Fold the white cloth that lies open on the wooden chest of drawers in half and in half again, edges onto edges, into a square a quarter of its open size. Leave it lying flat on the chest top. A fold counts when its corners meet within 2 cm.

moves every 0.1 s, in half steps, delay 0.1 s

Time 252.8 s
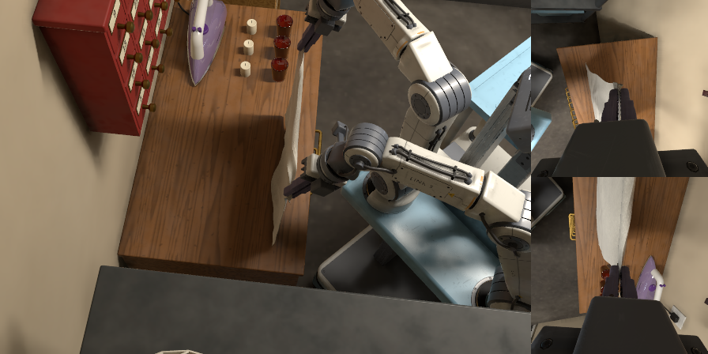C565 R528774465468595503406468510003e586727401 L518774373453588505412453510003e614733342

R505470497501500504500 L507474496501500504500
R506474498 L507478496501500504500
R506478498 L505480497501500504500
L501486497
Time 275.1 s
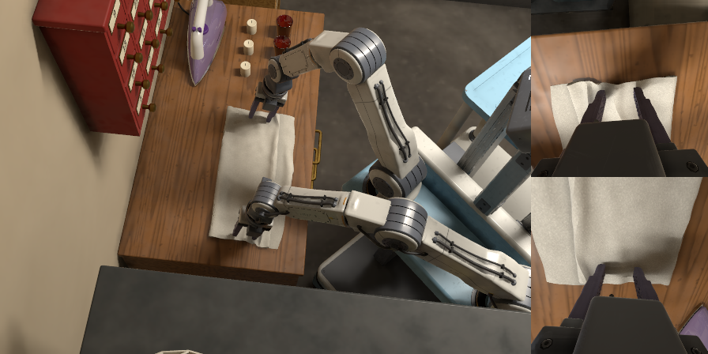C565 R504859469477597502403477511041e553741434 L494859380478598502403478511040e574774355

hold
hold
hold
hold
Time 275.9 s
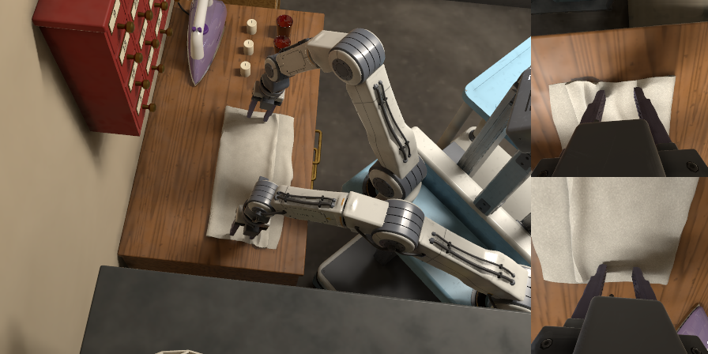C565 R503858469478598502403478511037e552741434 L493858380479598502403479511037e573775355

R518486498499500491500 L519478497499500491500
R523488499498500489495 L528484496499500488494
R535492498498500487500 L539490493497500485500
R544496497497500485495 L551494490498500482495
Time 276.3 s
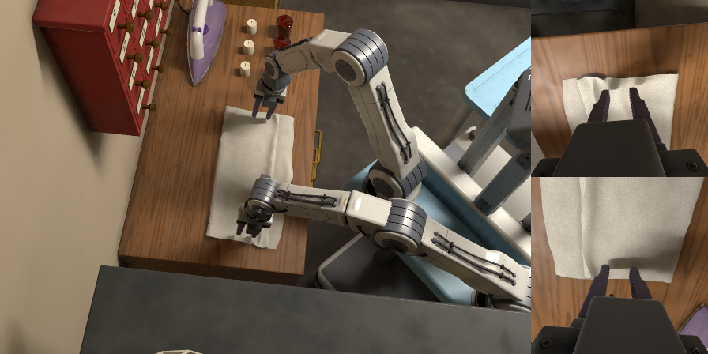C565 R506856468483599502402483511029e554740432 L497855380484599502402484511028e574773355

R553498496499500484500 L564498484497500481500
R555500497498500482500 L570498482498500482500
R554500495499500484500 L567500482499500484500
R552502495498500487500 L558504486499500488500
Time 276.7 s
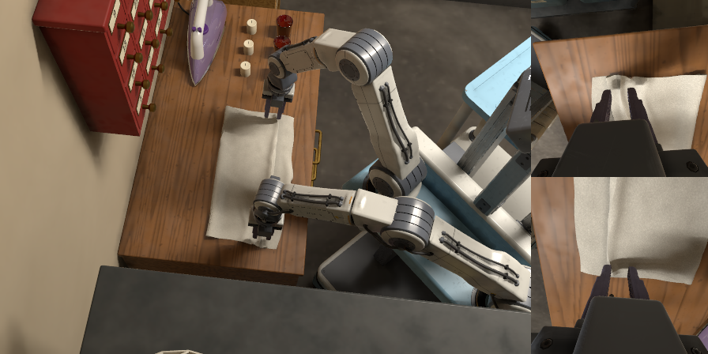C565 R515855468493600501401493511024e555739432 L507854377495600501401495511023e576769354

R544506495499500491500 L546516489499500491500
R538510496498500494503 L533526492
R529514497499500496500 L518528495
R522514497501500497495 L506524498499500498500
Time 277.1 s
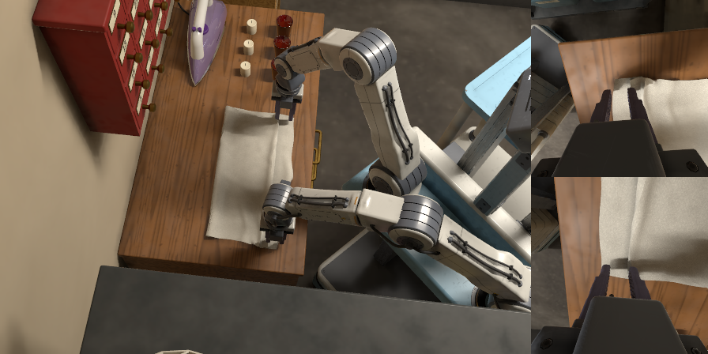C565 R522856467498600500401498511027e557738432 L515857376499600500401499511023e579764353

R513514498 L496516501
R507512500 L489508502
R506510501 L487502502
R503510501 L486500500
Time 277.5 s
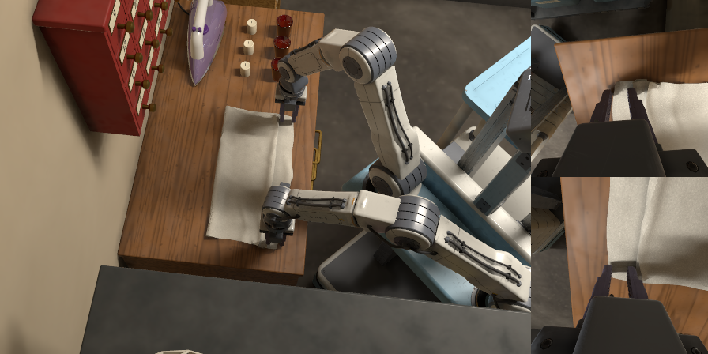C565 R525859467499600500401499511022e557739433 L514860376500600500401500511023e578766353

L487500499
R500506500 L488500501
L493502500
hold
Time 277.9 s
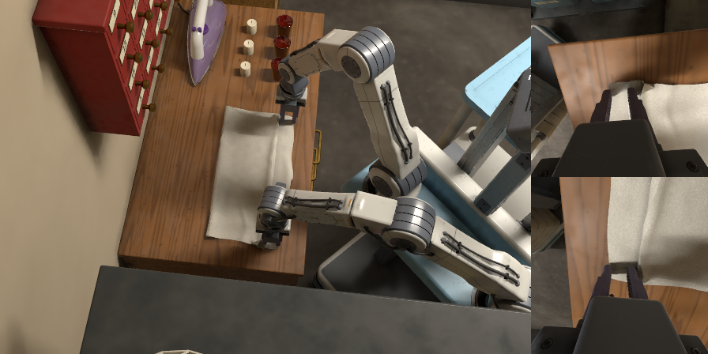C565 R525860467499600500401499511022e557739433 L512860376500600500401500511023e576768353

hold
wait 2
R500502500 L500502500501500504500
R500504500 L500504500501500509500
R500506500 L500506500
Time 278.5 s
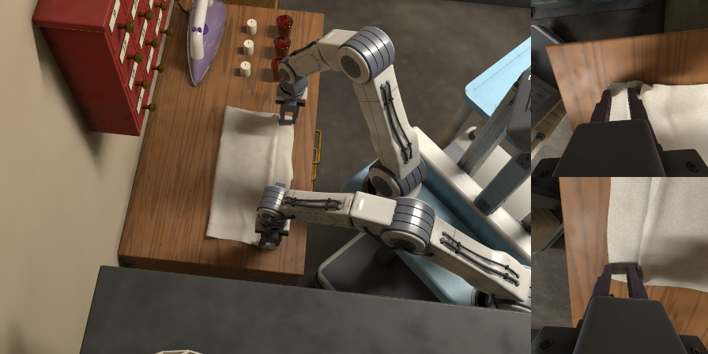C565 R525860467499600500401499511022e557739434 L512860376499600500401499511023e576768353

R500506500 L500508500
R500506500 L500508500501500502497
R500508500 L500508500
R500508500 L500510500
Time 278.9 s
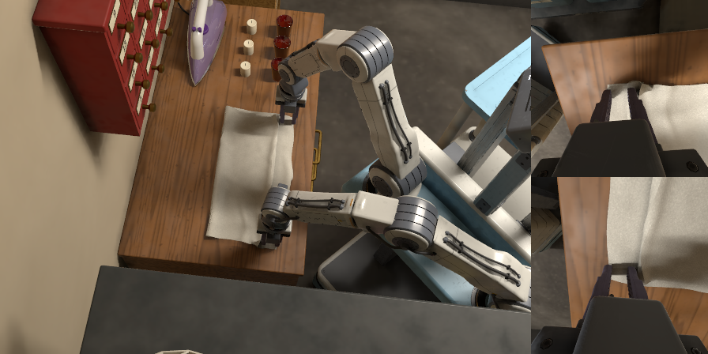C565 R525861467499600500401499511022e556740434 L512861376496600500401496511022e577766353

R500508500500500500491 L500508500500500500494
hold
R500506500500500500504
hold
